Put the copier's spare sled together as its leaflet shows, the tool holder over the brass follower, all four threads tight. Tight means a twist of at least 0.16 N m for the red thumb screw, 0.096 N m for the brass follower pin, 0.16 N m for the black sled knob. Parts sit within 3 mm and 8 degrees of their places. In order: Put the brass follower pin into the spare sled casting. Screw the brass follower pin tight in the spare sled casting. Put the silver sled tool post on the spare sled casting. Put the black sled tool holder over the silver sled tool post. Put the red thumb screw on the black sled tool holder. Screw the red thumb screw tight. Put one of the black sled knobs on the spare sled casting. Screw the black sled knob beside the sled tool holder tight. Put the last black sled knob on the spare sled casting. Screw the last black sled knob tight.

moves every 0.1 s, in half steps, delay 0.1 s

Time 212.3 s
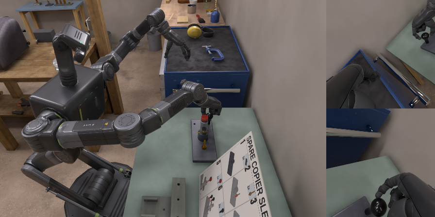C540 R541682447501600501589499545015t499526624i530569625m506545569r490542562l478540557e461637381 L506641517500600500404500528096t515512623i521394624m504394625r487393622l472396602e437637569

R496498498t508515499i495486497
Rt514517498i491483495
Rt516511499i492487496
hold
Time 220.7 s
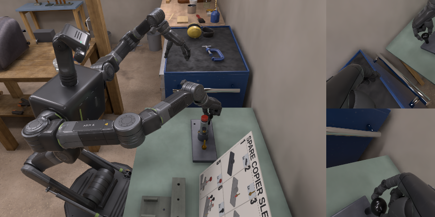C540 R542683446501600501589499545007t501532625i529564626m506545569r490542562l478540557e461637381 L506640517500600500404500528096t515512623i521394624m504394625r487393622l472396602e437637569

Rt516514495i492486494
Rt515516494i493485494
Rt514517494i493484494
hold
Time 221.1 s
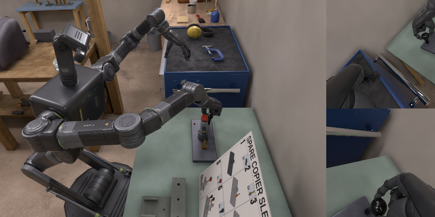C540 R542683446501600501589499545012t509528624i521567625m506545569r490542562l478540557e461637381 L506641517500600500404500528096t515512623i521394624m504394625r487393622l472396602e437637569

Rt510519494i497483495
Rt503498499i497503500
Rt502495499i498506500
Rt500495500
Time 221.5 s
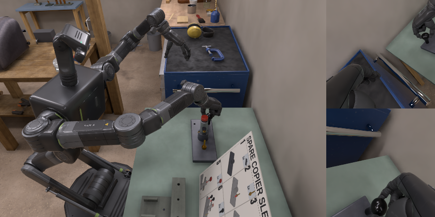C540 R542683447501600501589499545016t515526624i515570625m507545569r490542562l478540557e461637381 L506640517500600500404500528096t515512623i521394624m504394625r487393622l472396602e437637569

Rt493497500i505502500
Rt485502500i513498500
Rt482507500i518493500
Rt486510500i514491500
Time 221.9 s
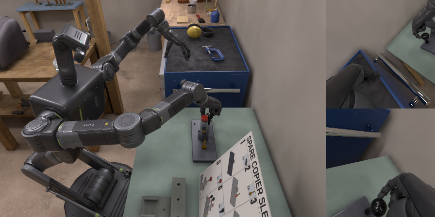C540 R541682447501600501589499545020t505524624i523572625m506545569r490542562l478540557e461637381 L506641517500600500404500528096t515512623i521394624m504394625r487393622l472396602e437637569

Rt496512500i504489499
Rt508515499i495486497
Rt514517498i491483495
Rt516511499i492487496
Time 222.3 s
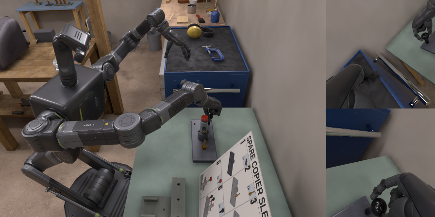C540 R541683446501600501589499545004t498534624i532562625m506545569r490542562l478540557e461637381 L506641517500600500404500528096t515512623i521394624m504394625r487393622l472396602e437637569

hold
Rt516511498i492487495
Rt515513496i491486494
R496498500t515514495
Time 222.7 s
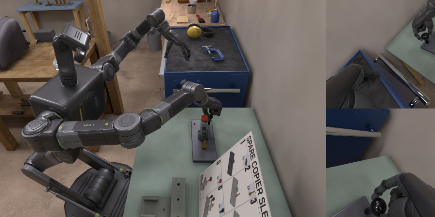C540 R542683446501600501589499545008t502531625i529564626m506545569r490542562l478540557e461637381 L506641517500600500404500528096t515512623i521394624m504394625r487393622l472396602e437637569

Rt515515495i492485494
Rt514517494i493484494
Rt513518494
hold
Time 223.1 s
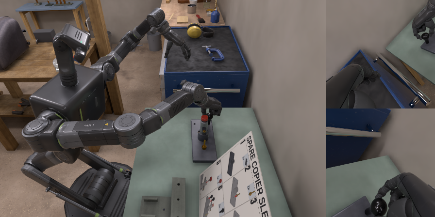C540 R542683447501600501589499545013t511528624i518568625m506545569r490542562l478540557e461637381 L506641517500600500404500528096t515512623i521394624m504394625r487393622l472396602e437637569

Rt504499499i497502500
Rt502496499i498504500
Rt501495500i498505500
Rt497496500i503503500
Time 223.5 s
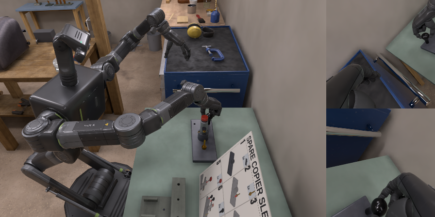C540 R541683447501600501589499545018t515525624i514571625m507545569r490542562l478540557e461637381 L506640517500600500404500528096t515512623i521394624m504394625r487393622l472396602e437637569

Rt489500500i511500500
Rt483505500i517495500
Rt483509500i516491500
Rt491510500i508490499
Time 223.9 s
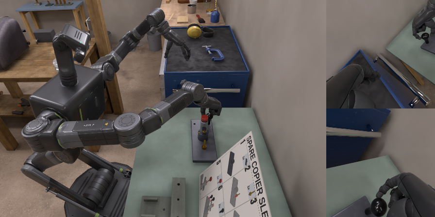C540 R541683447501600501589499545017t502525624i528570625m506545569r490542562l478540557e461637381 L506641517500600500404500528096t515512623i521394624m504394625r487393622l472396602e437637569

Rt503514500i498487498
Rt512517498i491484495
Rt514517498i491484495
Rt516511499i492487496
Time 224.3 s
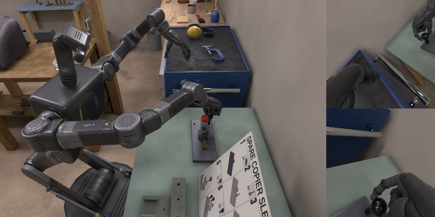C540 R541683447500600501589499545004t498535624i531562625m506545569r490542562l478540557e461637381 L506640517500600500404500528096t515512623i521394624m504394625r487393622l472396602e437637569

Rt516510498i492488495
Rt516511497
Rt516513496i492486494
Rt515515495i492486494
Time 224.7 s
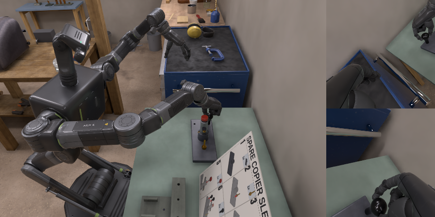C540 R542683446501600501589499545009t503531625i527564625m506545569r490542562l478540557e461637381 L506641517500600500404500528096t515512623i521394624m504394625r487393622l472396602e437637569

Rt514516494i492485494
Rt513517494i493484495
Rt511518494
Rt510519494
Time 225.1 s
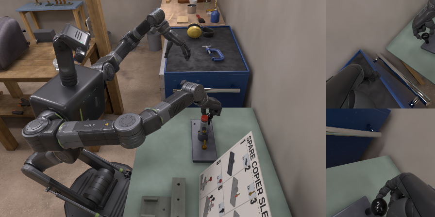C540 R542683447501600501589499545013t512528624i517568625m506545569r490542562l478540557e461638381 L506641518500600500404500528096t515512623i521394624m504394625r487393622l472396602e437637569

Rt502497499i498503500
Rt501494500i499505500
Rt498495500i500505500
Rt491498500i507502500
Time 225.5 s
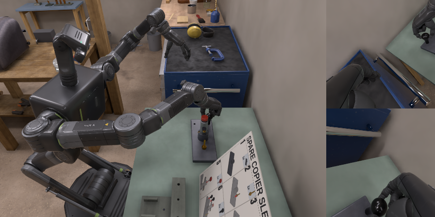C540 R541683447501600501589499545019t516524624i514572625m507545569r490542562l478540557e461637381 L506640517500600500404500528096t515512623i521394624m504394625r487393622l472396602e437637569

Rt484503500i514497500
Rt481508500i517492500
Rt487510500i512491500
Rt499512499i503489498
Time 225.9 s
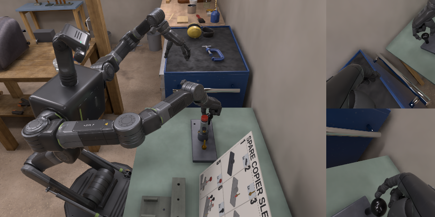C540 R541683447501600501589499545014t498527625i530568625m506545569r490542562l478540557e461637381 L506641517500600500404500528096t515512623i521394624m504394625r487393622l472396602e437637569

Rt510516498i494485496
Rt515517498i491483495
Rt516511499i492487496
Ri492487496
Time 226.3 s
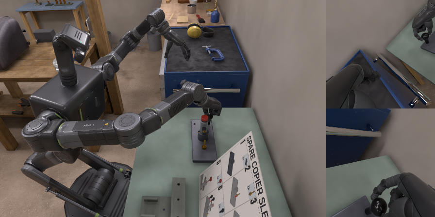C540 R541683446501600501589499545003t498535624i531562625m506545569r490542562l478540557e461637381 L506641517500600500404500528096t515512623i521394624m504394625r487393622l472396602e437637569

Rt516511498i492487495
Rt515512496i491487494
Rt516514495i491486494
Rt516515494i492485494
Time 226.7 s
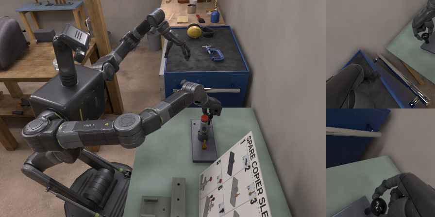C540 R542683447501600501589499545010t504530624i526565625m506545569r490542562l478540557e461637381 L506641517500600500404500528096t515512623i521394624m504394625r487393622l472396602e437637569

Rt514517494i494484494
Rt512518494i495483495
Rt511519494i498483495
Rt504499499i498502500
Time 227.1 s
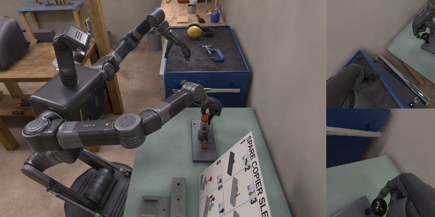C540 R542683447501600501589499545014t513528624i515568625m506545569r490542562l478540557e461637381 L506640517500600500404500528096t515512623i521394624m504394625r487393622l472396602e437637569

Rt501495500i499505500
Rt500495500i499505500
Rt495497500i504503500
Rt487501500i512498500
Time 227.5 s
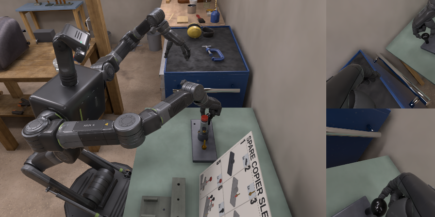C540 R541682447501600501589499545020t516523624i514573625m507545569r490542562l478540557e461637381 L506640517500600500404500528096t515512623i521394624m504394625r487393622l472396602e437637569

Rt482506500i517493500
Rt483509500i515491500
Rt494511500i506490499
Rt505514499i496487497
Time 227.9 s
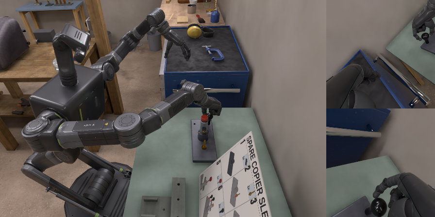C540 R541683447501600501589499545011t496529624i533566625m506545569r490542562l478540557e461637381 L506641517500600500404500528096t515512623i521394624m504394625r487393622l472396602e437637569

Rt513517498i491483495
Rt516511499i492487496
hold
Rt516511498i492487495
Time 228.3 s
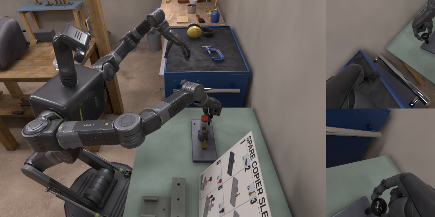C540 R541683446501600501589499545005t499533624i531562625m506545569r490542562l478540557e461637381 L506641517500600500404500528096t515512623i521394624m504394625r487393622l472396602e437637569

Rt515512497i492487495
Rt515514496i491486494
Rt515515495i491485494
Rt515516494
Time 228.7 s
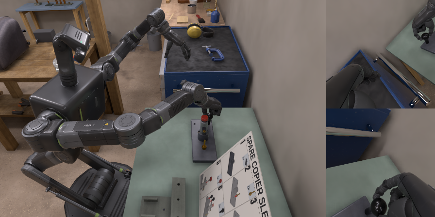C540 R542683447501600501589499545011t505530625i525566626m506545569r490542562l478540557e461637381 L506641517500600500404500528096t515512623i521394624m504394625r487393622l472396602e437637569

Rt514518493i495483494
hold
Rt504499500i496501500
Rt502497500i498504500
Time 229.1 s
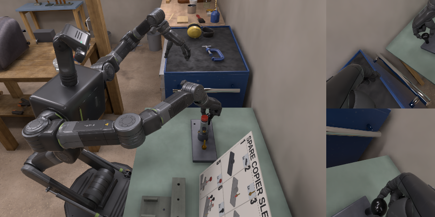C540 R542683447501600501589499545014t515527624i516568625m506545569r490542562l478540557e461638381 L506641517500600500404500528096t515512623i521394624m504394625r487393622l472396602e437637569

Rt501495500i498505500
Rt498496500i501503500
Rt490499500i508500500
Rt483504500i515496500
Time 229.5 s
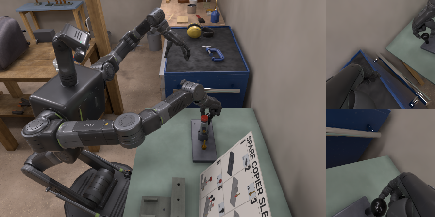C540 R541682447501600501589499545021t514523624i515573625m506545569r490542562l478540557e461637381 L506640517500600500404500528096t515512623i521394624m504394625r487393622l472396602e437637569

Rt482509500i517492500
Rt490510499i511491499
Rt501513499i500488498
Rt511516499i493484496
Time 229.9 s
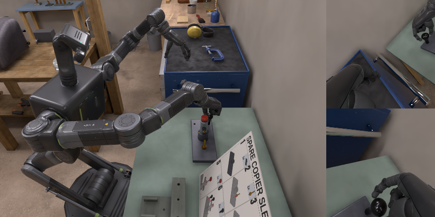C540 R541683447501600501589499545008t496531624i533565625m506545569r490542562l478540557e461637381 L506641517500600500404500528096t515512623i521394624m504394625r487393622l472396602e437637569

Rt514517498i491483495
Rt515511499i492487496
Rt516511498
R498498499i491487495
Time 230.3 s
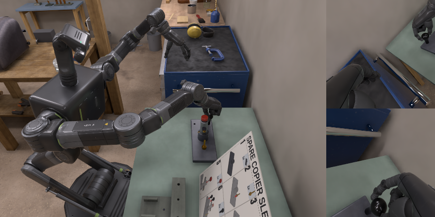C540 R541683446501600501589499545005t499533624i530563625m506545569r490542562l478540557e461637381 L506640517500600500404500528096t515512623i521394624m504394625r487393622l472396602e437637569

Rt516513496
Rt515515495i491486494
Rt515516494i492485494
Rt514517494i493484494
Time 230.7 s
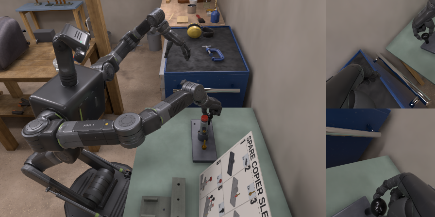C540 R542683447501600501589499545012t506529624i523567626m506545569r490542562l478540557e462637381 L506641517500600500404500528096t515512623i521394624m504394625r487393622l472396602e437637569

Rt512519494
Rt510519494
Rt503498499i498503500
Rt502495499i498505500
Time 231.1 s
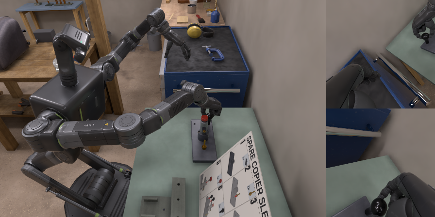C540 R542683447501600501589499545014t515527624i516568625m506545569r490542562l478540557e461638381 L506641517500600500404500528096t515512623i521394624m504394625r487393622l472396602e437637569

Rt500495500i499505500
Rt493498500i505503500
Rt485502500i513498500
Rt481508500i517493500
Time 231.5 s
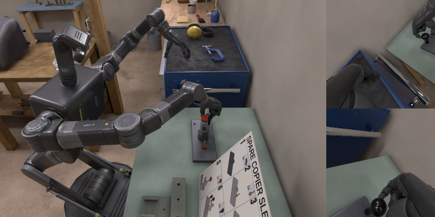C540 R541683447501600501589499545021t512523624i518573625m506545569r490542562l478540557e461637381 L506640517500600500404500528096t515512623i521394624m504394625r487393622l472396602e437637569

Rt486510500i513491500
Rt496511500i504490499
Rt508515499i495486497
Rt514517498i491483495
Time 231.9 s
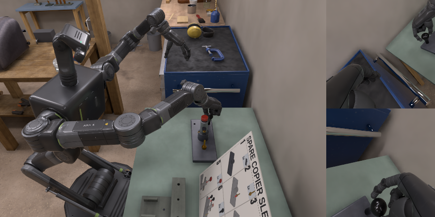C540 R542683447501600501589499545006t496533624i532563625m506545569r490542562l478540557e461637381 L506641517500600500404500528096t515512623i521394624m504394625r487393622l472396602e437637569

Rt516511499i492487496
hold
Rt515511498i492487495
Rt515513496i492486494
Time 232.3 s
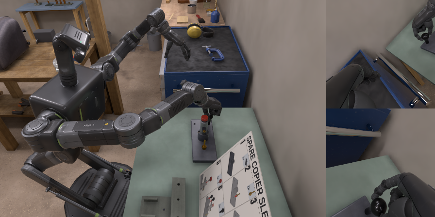C540 R542683446501600501589499545007t501532625i529563626m506545569r490542562l478540557e461637381 L506640517500600500404500528096t515512623i521394624m504394625r487393622l472396602e437637569

Rt516514495i492486494
Ri492485494
Rt514517494i493484494
Rt513518494
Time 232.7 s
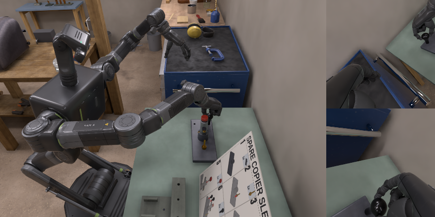C540 R542683447501600501589499545012t508528624i521567625m506545569r490542562l478540557e461638381 L506641517500600500404500528096t515512623i521394624m504394625r487393622l472396602e437637569

Ri498483495
Rt504499499i497502500
Rt502496499i498505500
Rt501495500i499505500
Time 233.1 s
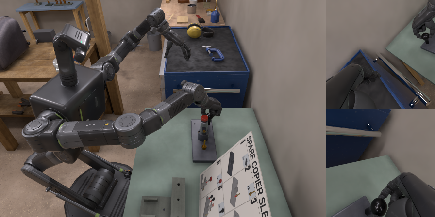C540 R542683447501600501589499545016t515526624i515569625m507545569r490542562l478540557e461637381 L506640517500600500404500528096t515512623i521394624m504394625r487393622l472396602e437637569

Rt497497500i503503500
Rt489500500i510500500
Rt482506500i516495500
Rt483509500i516491500
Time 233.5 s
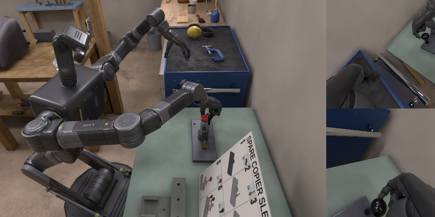C540 R541683447501600501589499545021t509523624i521573625m506545569r490542562l478540557e461637381 L506640517500600500404500528096t515512623i521394624m504394625r487393622l472396602e437637569

Rt491510500i508490500
R496498498t503513499i498487498
Rt512517498i491484495
Rt514517497i491484494
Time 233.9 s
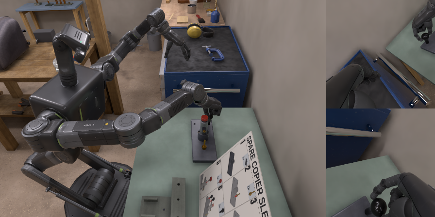C540 R541683447501600501589499545004t497534624i532562625m506545569r490542562l478540557e461637381 L506641517500600500404500528096t515512623i521394624m504394625r487393622l472396602e437637569

Rt516510499i493487495
Rt516510499i493487496
Rt516511498i492487495
Rt516513496i491486494
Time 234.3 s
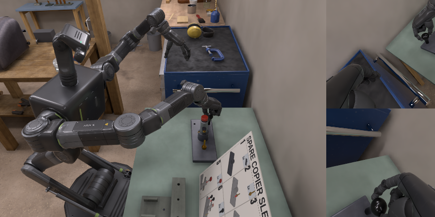C540 R542683446501600501589499545007t501532624i529564626m506545569r490542562l478540557e461637381 L506640517500600500404500528096t515512623i521394624m504394625r487393622l472396602e437637569

Rt515514495i491486494
Rt515516494
Rt513517494i494483494
Rt512519494
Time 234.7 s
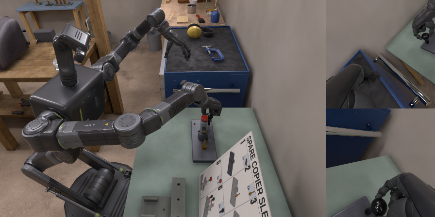C540 R542683447501600501589499545013t510528624i520567625m506545569r490542562l478540557e461638381 L506641517500600500404500528096t515512623i521394624m504394625r487393622l472396602e437637569

hold
Rt502497499i498503500
Rt501495499i499506500
Rt498495499i500505500
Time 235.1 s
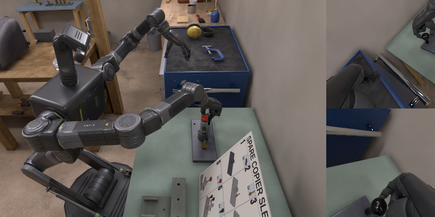C540 R542683446501600501589499545016t516526624i514570625m507545569r490542562l478540557e461637381 L506640517500600500404500528096t515512623i521394624m504394625r487393622l472396602e437637569

Rt491498500i507502500
Rt484503500i514497500
Rt482508500i518492500
Rt488510500i512491500
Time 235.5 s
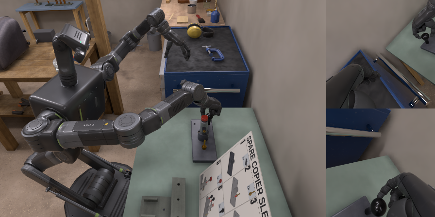C540 R541683446501600501589499545019t504524624i525572625m506545569r490542562l478540557e461637381 L506641517500600500404500528096t515512623i521394624m504394625r487393622l472396602e437637569

Rt499512500i503489499
Rt509515499i493485496
Rt514517498i491483495
Rt515511500i492487496
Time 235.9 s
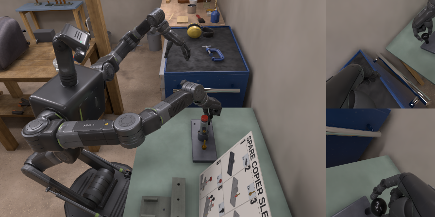C540 R541683446501600501589499545004t498534624i531562625m506545569r490542562l478540557e461637381 L506641517500600500404500528096t515512623i521394624m504394625r487393622l472396602e437637569

Rt515510499
Rt516511498i492487495
Rt515512496i491486494
Rt516514495i491486493
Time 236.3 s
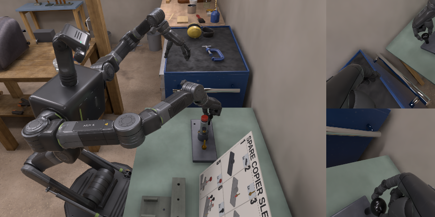C540 R542683446501600501589499545008t502532625i529564626m506545569r490542562l478540557e461637381 L506641517500600500404500528096t515512623i521394624m504394625r487393622l472396602e437637569

Rt515515495i491485494
Rt514517494
Rt513518494i496483495
Ri498483495
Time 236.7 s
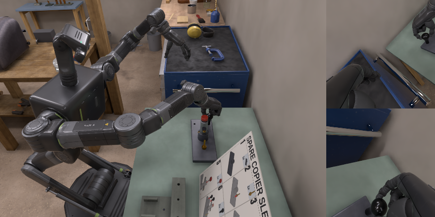C540 R542683447501600501589499545013t509528624i519568625m506545569r490542562l478540557e462638381 L506641518500600500404500528096t515512623i521394624m504394625r487393622l472396602e437637569

Rt506498500i496502500
Rt506495500i497505500
Rt504495500i498505500
Rt496497500i504503500
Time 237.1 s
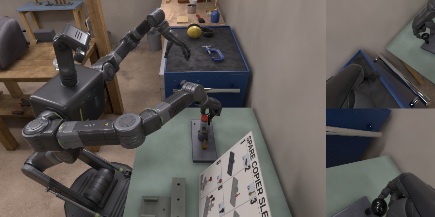C540 R541683447501600501589499546018t515525624i515572625m506545569r490542562l478540557e461637381 L506640517500600500404500528096t515512623i521394624m504394625r487393622l472396602e437637569

Rt487501500i512499500
Rt482506500i517494500
Rt484509500i515491500
Rt494511499i506490499
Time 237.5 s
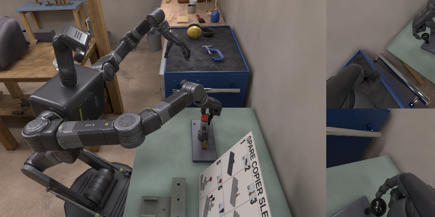C540 R541683446501600501589499545016t500526625i529570626m506545569r490542562l478540557e461637381 L506641517500600500404500528096t515512623i521394624m504394625r487393622l472396602e437637569

Rt506514499i497487497
Rt513517498i491483495
Rt516511500i492486496
Rt515510499i492488496
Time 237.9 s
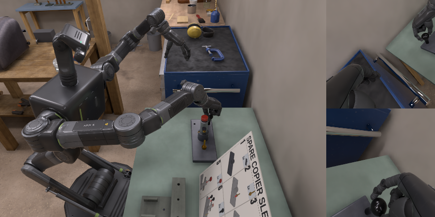C540 R541683446500600501589499545003t498535624i531561625m506545569r490542562l478540557e461637381 L506641517500600500404500528096t515512623i521394624m504394625r487393622l472396602e437637569

Rt515510498i492488495
Rt516511497i491487494
Rt518512496i492487494
Rt519513496i492487494
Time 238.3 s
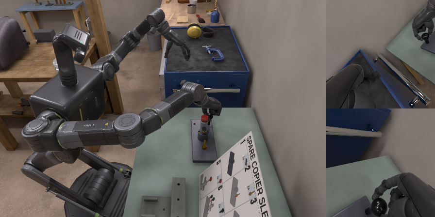C540 R541683447500600501589499546006t499533623i527563625m506545569r490542562l478540557e462638381 L506641518500600500404500528096t515512623i521394624m504394625r487393622l472396602e437637569

Rt519514496i492486495
Rt519515496i493485495
Rt518516495i495485495
Rt513516495
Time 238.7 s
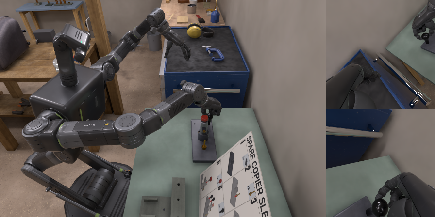C540 R541683447500600501589499546011t503530623i519566625m506545569r490542562l478540557e462638381 L506641518500600500404500528096t515512623i521394624m504394625r487393622l472396602e437637569

Rt512508498i497492497
Rt513497501i496503500
Rt512493501i497507500
hold
